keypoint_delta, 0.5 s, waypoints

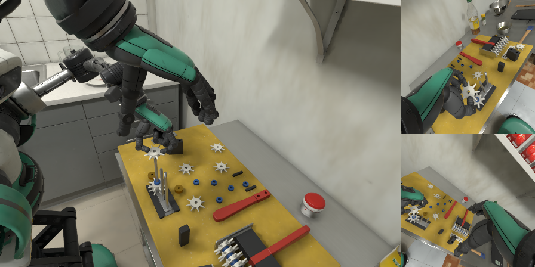R -43 178 275, 0 100 0, 87 0 49, 96, tips 15 -12 123, 21 106 124, 4 106 125, -13 107 122, -28 104 102. L -100 404 447, -9 96 -27, -99 -10 -3, 15, tips 17 -25 107, 18 -65 108, 7 -45 64, -10 -43 58, -21 -41 52. Base. Camera 613, 3 59 81, 100 -6 0

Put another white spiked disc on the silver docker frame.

R499499500 L501514500503500501494499501t500497498i501505498m500500500r500500500l500500500 B500500500
